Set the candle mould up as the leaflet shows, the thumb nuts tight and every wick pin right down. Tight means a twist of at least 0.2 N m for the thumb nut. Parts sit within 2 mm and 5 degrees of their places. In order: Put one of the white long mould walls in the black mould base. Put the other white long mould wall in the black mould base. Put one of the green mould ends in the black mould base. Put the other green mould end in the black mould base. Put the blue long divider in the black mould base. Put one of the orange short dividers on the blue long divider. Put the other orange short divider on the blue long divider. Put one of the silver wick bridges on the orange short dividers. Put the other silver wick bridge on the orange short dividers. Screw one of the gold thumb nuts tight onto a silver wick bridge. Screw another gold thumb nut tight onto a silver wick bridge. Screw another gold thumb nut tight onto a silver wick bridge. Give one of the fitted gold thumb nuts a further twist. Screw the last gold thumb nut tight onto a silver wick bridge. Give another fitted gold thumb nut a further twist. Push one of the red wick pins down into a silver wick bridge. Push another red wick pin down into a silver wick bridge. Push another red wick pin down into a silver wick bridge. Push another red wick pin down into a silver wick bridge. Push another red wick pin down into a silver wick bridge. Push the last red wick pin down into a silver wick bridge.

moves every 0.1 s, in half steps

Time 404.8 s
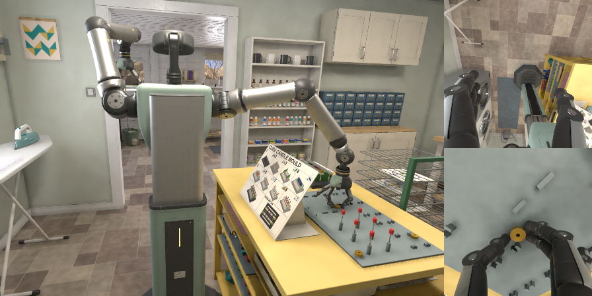C516 R639642532499600501411499545022t500479645i523519647m500519647r477602629e583512528 L366517637500600501597500523126t500576645i523426647m500426647r477426647e361456558

Rt500506498i500496499m500496499r500497503
Rt500506497i500497498m500496498r500494505
Rt500503499i500499499m500497499r500494505
Rt500503500i500498500m500496499r500494505
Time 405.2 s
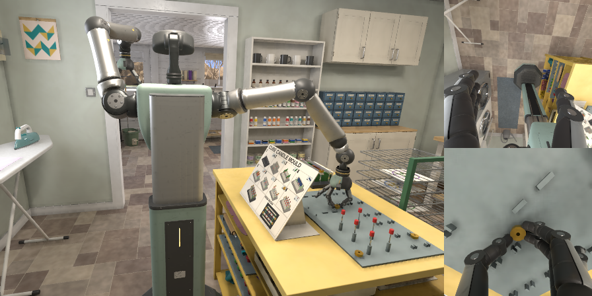C516 R639642532499600501411499545017t500482644i523516645m500518646r477598633e583512528 L366517637500600501597500523126t500576645i523426647m500426647r477426647e361456558

Rt500504500i500498500m500495499r500494505
Rt500505498i500496499r500493505
Rt500506498m500494498r500493505
Rr500494504
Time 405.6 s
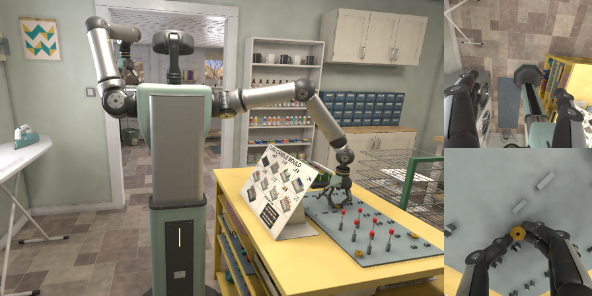C516 R639642532499600501411499545017t500483644i523515646m500517646r477591639e583512528 L366517637500600501597500523126t500576645i523426647m500426647r477426647e361456558

Rt500506498i500496499m500493498r500494504
hold
R497488497
R497474497
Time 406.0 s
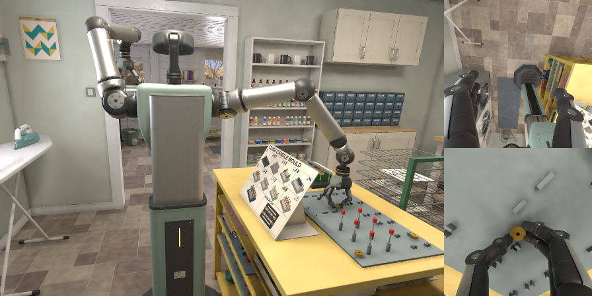C516 R639641532499600501411499545016t500483644i523515646m500517646r477585642e582511528 L366517637500600501597500523126t500576645i523426647m500426647r477426647e361456558

R497462497
R497456497
R499462498
R497472499
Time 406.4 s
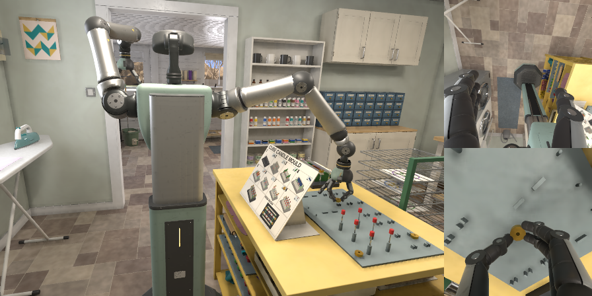C516 R639632532499600500411499545016t500483644i523515646m500517646r477585643e580505528 L366517637500600501597500523126t500576645i523426647m500426647r477426647e361456558

R497486497
R499494496
hold
hold
hold
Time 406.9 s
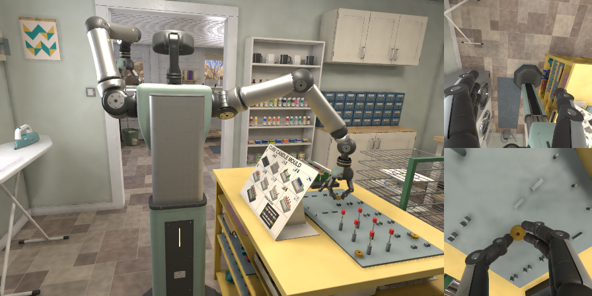C516 R639630532499600501411499545016t500483644i523515646m500517646r477585643e580504527 L366517637500600501597500523126t500576645i523426647m500426647r477426647e361456558

B506500500
B517500500
B529500500
B541500500
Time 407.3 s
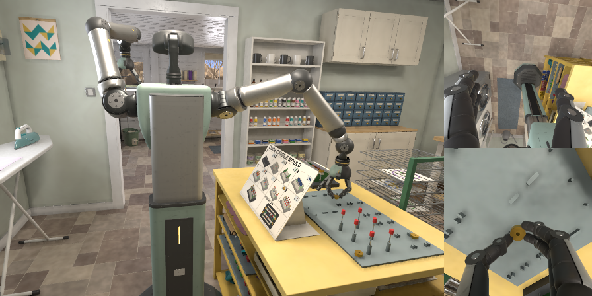C516 R638630537499600501411499545016t500483644i523515646m500517646r477585643e578503534 L365516641500600501597500523126t500576645i523426647m500426647r477426647e359456565

B550500501
B555500501
B558500500
B557501500
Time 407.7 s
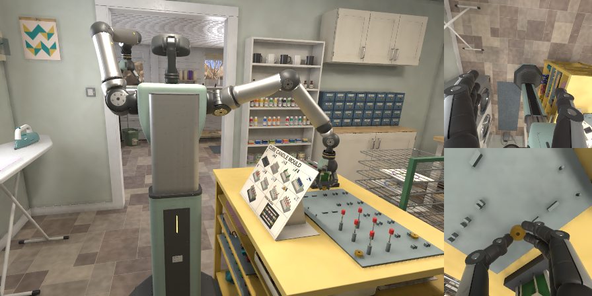C516 R631630560499600501410499545016t500483644i523515646m500517646r477585643e573504557 L358517665501600501597499523126t500576645i523426647m500426647r477426647e355456588

B554501501
B549500501
B542499500
B533499500
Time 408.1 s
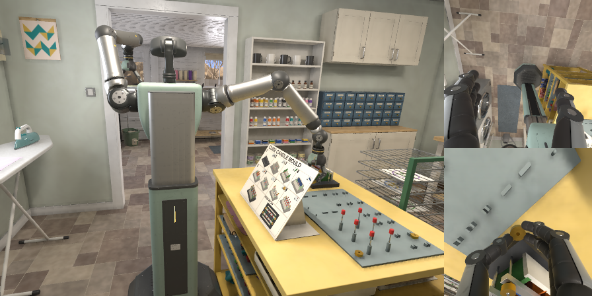C516 R627631583499600500410499544016t500483644i523515646m500517646r477585643e569505579 L354518688500600500597500523126t500576645i523426647m500426647r477426647e351456611

B521500500
B508500500
hold
hold
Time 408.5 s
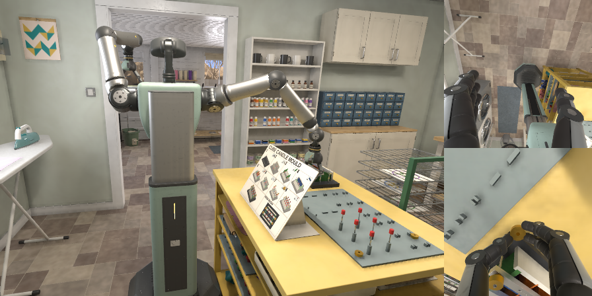C516 R625630587499600501410499544016t500483644i523515646m500517646r477585643e567505584 L352517691500600501597499523126t500576645i523426647m500426647r477426647e349456615

hold
hold
hold
hold
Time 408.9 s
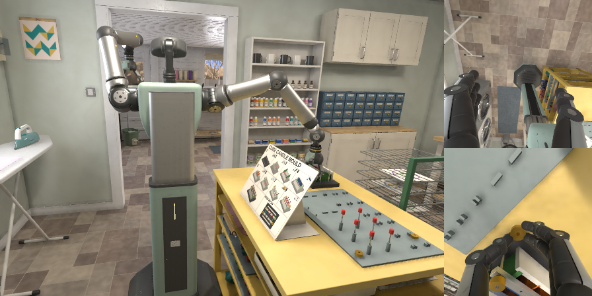C516 R626631587499600501410499544016t500483644i523515646m500517646r477585643e568505585 L353517692500600501597500523126t500576645i523426647m500426647r477426647e350456616

hold
hold
hold
R499478504500492500500
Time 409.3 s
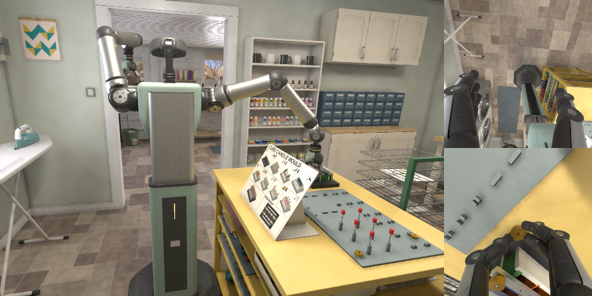C516 R625631587499600501410499544016t500483644i523515646m500517646r477585643e567505585 L352517691500600501597500523126t500576645i523426647m500426647r477426647e350456616

R498456513500482500500
R499452526500466500500
R500458540500450500500
R499470549500438500500
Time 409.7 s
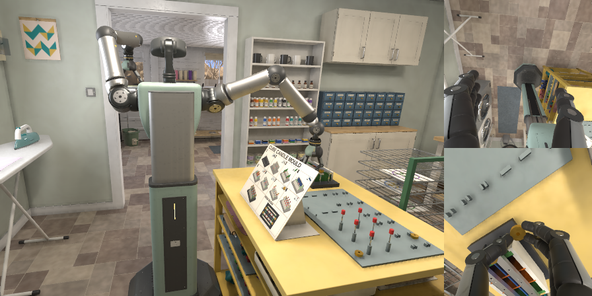C516 R626622593499600500402499521016t500483644i523515646m500517646r477585643e566497590 L352517691500600501597500523126t500576645i523426647m500426647r477426647e350456616

R501478555502430499500
R502482563503422501500
R501482568500416500500t500507497i500495498m500492497
R502480570500412500500t500508497i500494498m500491497
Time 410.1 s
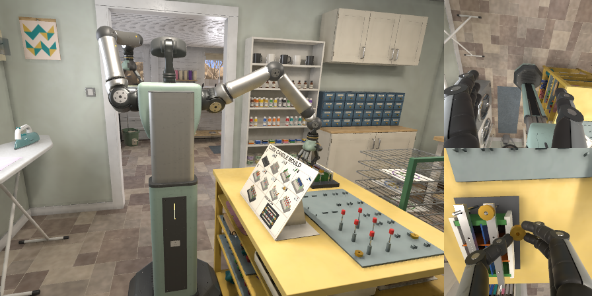C516 R626618606499600500407499464016t500483644i523515646m500517646r477585643e566493601 L353517691500600501597500523126t500576645i523426647m500426647r477426647e350456616

R499482568500412500500t500509497
R500480570502412499500
R500480570503412501500
R502480570502410499500
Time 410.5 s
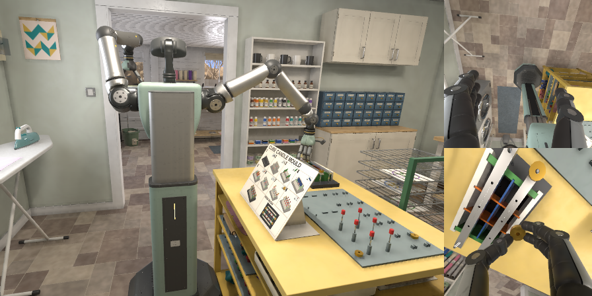C516 R627614622499600500448500415016t500483644i523514646m500516646r477585643e566490615 L352517691500600501597500523126t500576645i523426647m500426647r477426647e350456616

R502482570502410499500
R501480572502410499500
R502480570502414499500
R500484559502424499500
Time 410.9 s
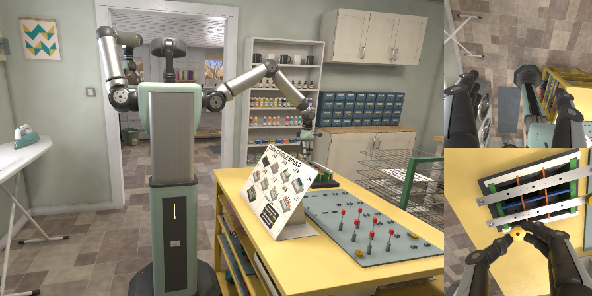C516 R628610638499600501512501401016t500483644i523514646m500516646r477585643e564489627 L352517691500600501597500523126t500576645i523426647m500426647r477426647e350456615

R499488549500432500500
R501496542502442499500
R500506536502452499500
R500518523502470499500
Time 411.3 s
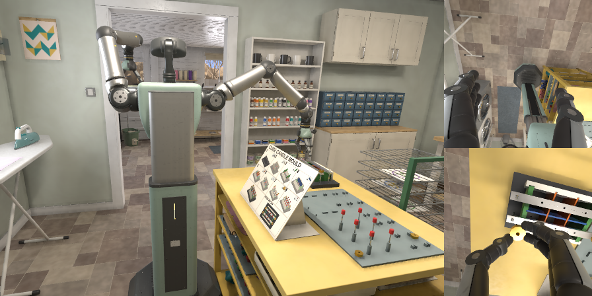C516 R628610648499600501554501416016t500483644i523514646m500516646r477585643e563491635 L352517691500600501597500523126t500576645i523426647m500426647r477426647e350456615

R500524513500484500500t500507498i500495499m500492498
R499516503500494500500t500505499i500497499m500494498
hold
Rt500506498
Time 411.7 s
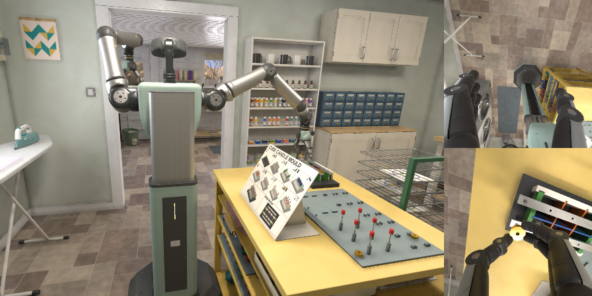C516 R628614650499600500560501420016t500482645i523515646m500516646r477585643e564494636 L353517691500600501597500523126t500576645i523426647m500426647r477426647e350456615

hold
R499498496
hold
hold
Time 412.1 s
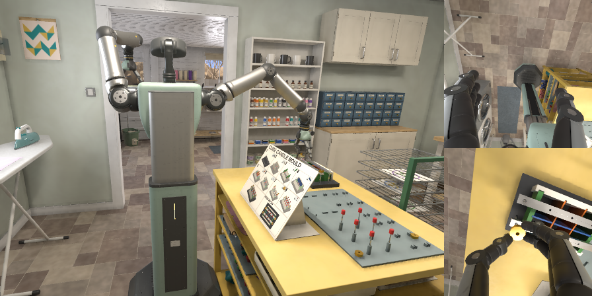C516 R628614649499600501560501420016t500482645i523515646m500516646r477585643e564494636 L352517691500600501597500523126t500576645i523426647m500426647r477426647e350456615

hold
hold
hold
R497496499
R498494501
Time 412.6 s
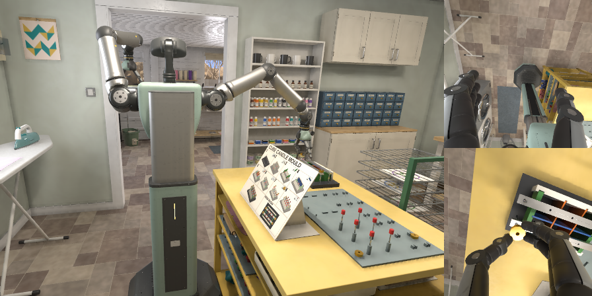C516 R628614650499600501560501420016t500482645i523515646m500516646r477585643e564494636 L352517691500600501597500523126t500576645i523426647m500426647r477426647e350456615

hold
hold
hold
R496508499
R494516502497500499500
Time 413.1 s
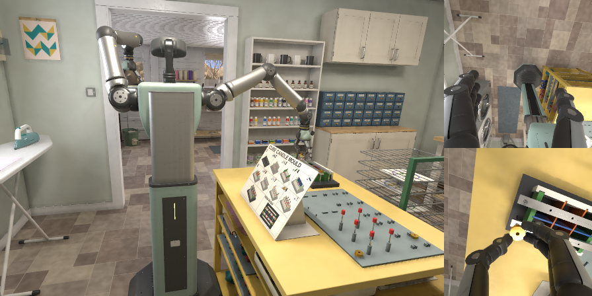C516 R628614650499600501560501420016t500482645i523515646m500516646r477585643e564494637 L352517691500600501597500523126t500576645i523426647m500426647r477426647e350456615

R494512502
hold
hold
hold
